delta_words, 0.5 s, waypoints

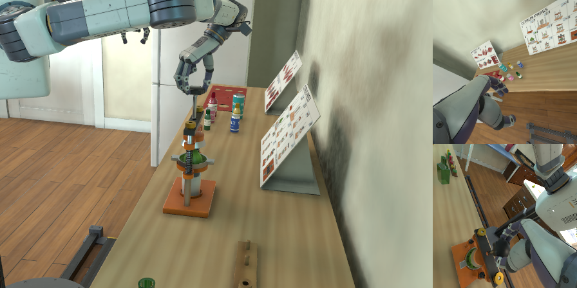R -38 291 1102, -1 100 1, -85 0 -52, 40, tips 15 18 124, 24 73 126, 6 73 125, -10 43 56, -22 42 51. L -293 254 1604, 0 100 1, -90 0 -44, 52, tips 15 -13 124, 24 -80 125, 7 -80 125, -10 -40 66, -21 -39 60. Base. Camera 636, 2 38 93, 100 -7 0

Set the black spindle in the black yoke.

R down 13 close 15t501521495i499489498m500490497r500499500l501499501 L right 0 open 1t500500500i500500500m500500500r500500500l500500500 B500500500
